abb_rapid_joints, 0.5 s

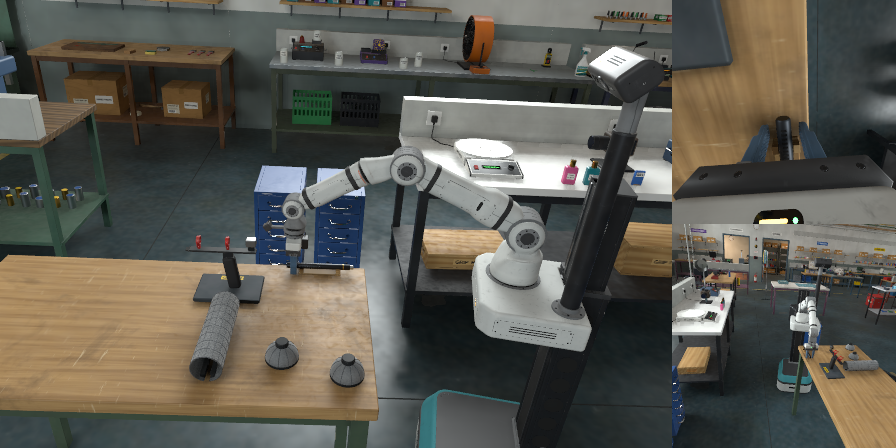R joints -3 60 63 0 57 -8, 756 38 19, 0 0 -100, 20 -98 0, 42. Torso joints 555. Base. Camera 383 1444 948, 15 -87 -47, -98 -19 5
MoveAbsJ [-3.2,60.1,62.7,-0.2,57.2,-8.1], vmax, fine, tool0;
g_MoveTo 41.7;
Set_torso [555.0];
Set_base [0.0,0.0,0.0];

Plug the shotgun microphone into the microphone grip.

MoveAbsJ [-3.1,60.4,62.7,-0.2,56.9,-8.2], vmax, fine, tool0;
g_MoveTo 1.7;
